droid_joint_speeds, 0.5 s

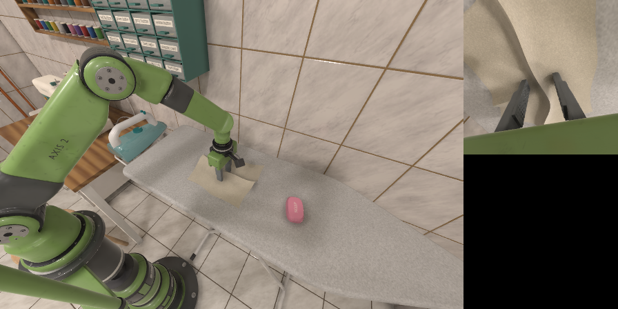R joints 27 46 89 -14 52 53, 417 -211 882, 0 0 -100, -100 6 0, 44. Camera 71 -440 1390, 63 35 -70, 49 -87 0

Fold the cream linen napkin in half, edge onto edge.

[0.00, 0.01, 0.01, 0.01, -0.02, 0.01, 0.83]
